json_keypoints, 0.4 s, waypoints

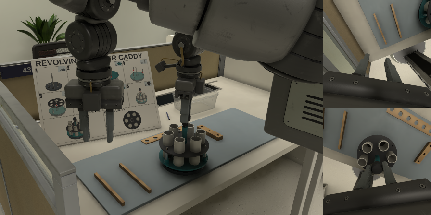R 443 -16 916, 0 0 -100, 49 -87 0, 28. L 451 270 956, 0 0 -100, -71 -71 0, 40. Base. Camera -40 581 1268, 64 -66 -39, -71 -70 3
{"right": {"points": [443.1, -15.9, 1036.3, 431.3, 5.2, 916.3, 454.9, -36.7, 916.3]}, "left": {"points": [450.4, 270.6, 1075.9, 429.5, 249.1, 956.0, 471.7, 291.4, 955.9]}, "base": [0.0, 0.0, 0.000]}

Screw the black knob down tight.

{"right": {"points": [442.8, -15.8, 1036.0, 428.3, 9.4, 916.0, 457.2, -41.0, 916.0]}}
